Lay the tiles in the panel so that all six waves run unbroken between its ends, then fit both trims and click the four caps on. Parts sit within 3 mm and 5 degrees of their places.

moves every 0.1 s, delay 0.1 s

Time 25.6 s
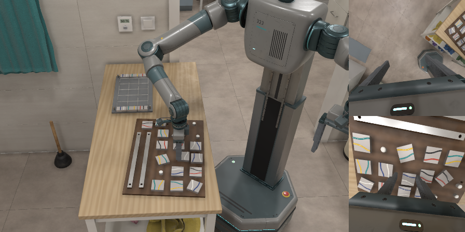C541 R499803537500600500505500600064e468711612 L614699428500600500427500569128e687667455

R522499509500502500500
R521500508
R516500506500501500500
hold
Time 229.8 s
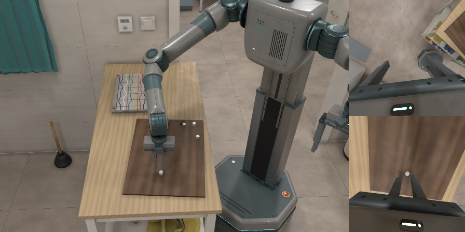C541 R478802514500600500600500497029e474712597 L614699428500600500427500569128e687667455

hold
R500504502
R501510502
R501517502
R500520502
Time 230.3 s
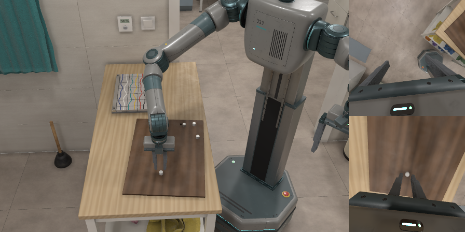C541 R478803514500600500600500497029e475713597 L614699428500600500427500569128e687667455

R500518501
R500514501
R500508501
R500504501
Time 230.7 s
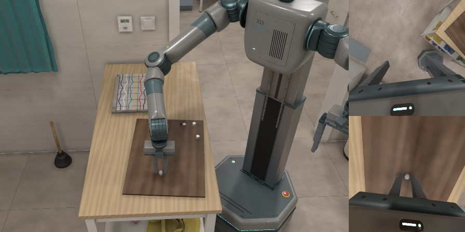C541 R478810514500600500600500497029e477716596 L614699428500600500427500569128e687667455

hold
hold
hold
R501499501500500500479
hold
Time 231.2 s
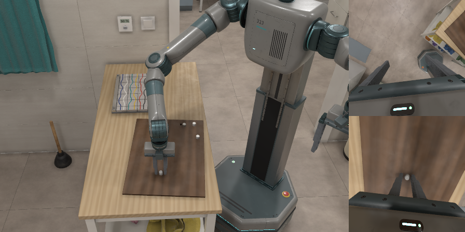C541 R478811514500600500600500497029e477717596 L614699428500600500427500569128e687667455

hold
hold
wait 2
R499492502
R498485503
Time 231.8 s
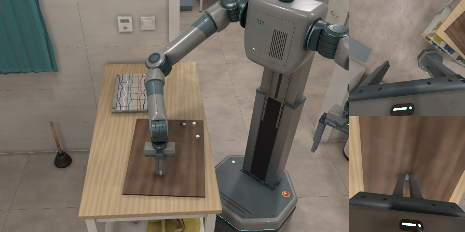C541 R478811514500600500600500497017e477717596 L614699428500600500427500569128e687667455

R494475508
R490470516
R481473532
R473481547
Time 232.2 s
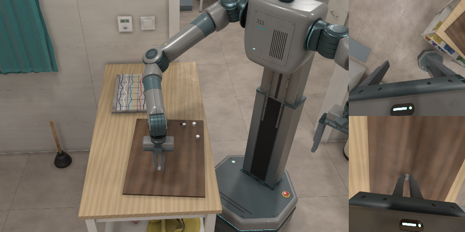C541 R476803517500600500600500497017e474713599 L614699428500600500427500569128e687667455

R466491561
R461496568
R458497573
R457497575
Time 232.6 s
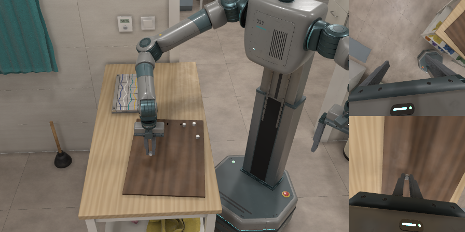C541 R464800537500600500600500497017e466709617 L614699428500600500427500569128e687667455

R456497577
R456499578
R454499577
R454499576
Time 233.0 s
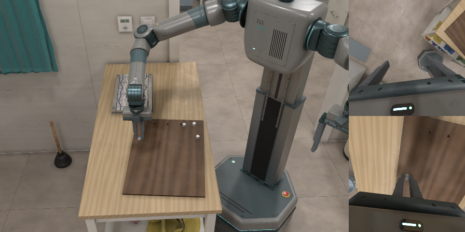C541 R450799563500600500600500497017e462705641 L614699428500600500427500569128e687667455

R454499575e500481552
R456499576
R457499575
R458499576
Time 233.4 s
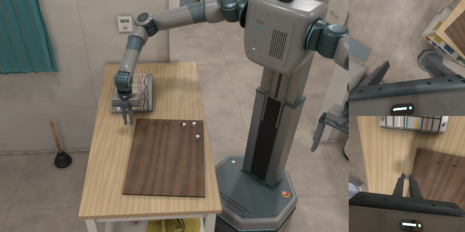C541 R434799589500600500600500497017e462699660 L614699428500600500427500569128e687667455

R459500576
R459500575
R462501568
R467502559
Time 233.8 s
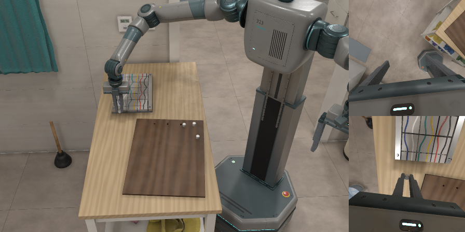C541 R420799615501600500600499497017e465694675 L614699429500600500427500569128e686667455

R476506542
R484509528
R492509514
R497506506
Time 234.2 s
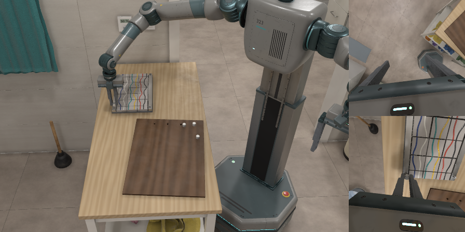C541 R412802629501600500600499497017e467693680 L614699429500600500427500569128e686667455

hold
hold
hold
hold
hold
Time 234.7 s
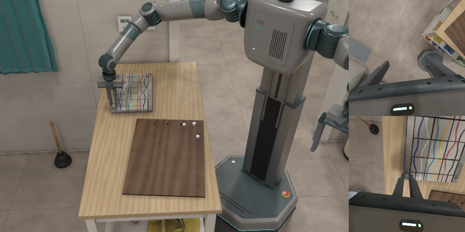C541 R412803630500600500600500497017e467694680 L614699429500600500427500569128e686667455

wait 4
R501499499
R502499499
hold
hold
hold
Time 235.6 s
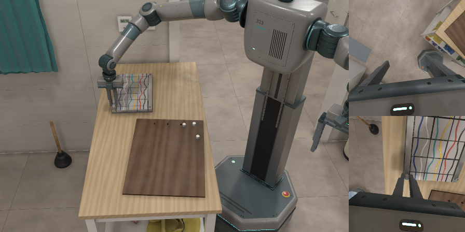C541 R412803629500600500600500497017e467694680 L614699429500600500427500569128e686667455

R500499500
R499500499
R499502499
R500504499
R500506500
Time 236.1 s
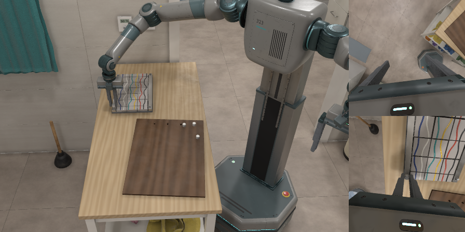C541 R411804629500600500600500497017e467694679 L614699429500600500427500569128e686667455

R501508501
R501508501
R501508500
R501507500
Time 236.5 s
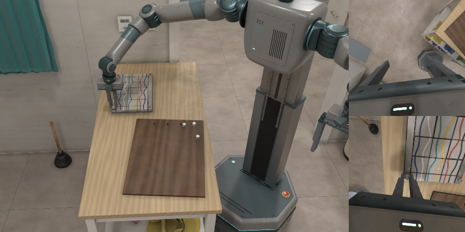C541 R411806629500600500600500497017e467695678 L614699429500600500427500569128e686667455

R501506500
hold
hold
R501503500
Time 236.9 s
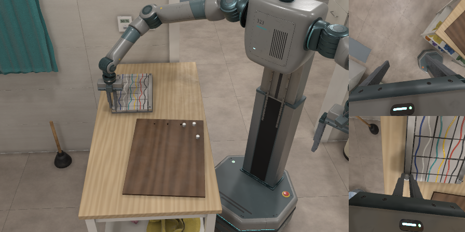C541 R411807629500600500600500497017e467696677 L614699428500600500427500569128e686667455

R501500500
R501499500
R501498500
hold
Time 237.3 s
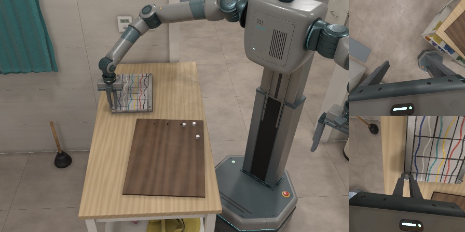C541 R411807629500600500600500497017e467696677 L614699428500600500427500569128e686667455

hold
hold
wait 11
R501498500500500500514
R501498500500500500510
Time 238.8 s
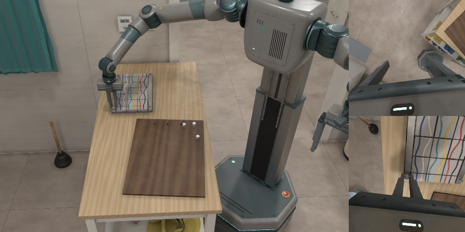C541 R411807629500600500600500497017e467696677 L614699429500600500427500569128e686667455

hold
hold
R501496501
R501492500
R504486498
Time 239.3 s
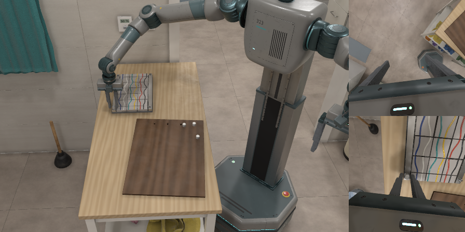C541 R411806629500600500600500497027e467696677 L614699429500600500427500569128e686667455

R510482495499500500505
R523483489
R540488483
R556494474500500500497e502492509
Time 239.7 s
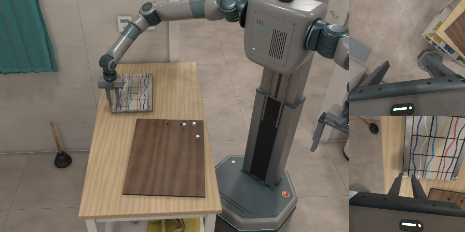C541 R414802627500600500600500497032e467693680 L614699429500600500427500569128e686667455

R566498470e501495505
R571498466
R573498466
R574497467
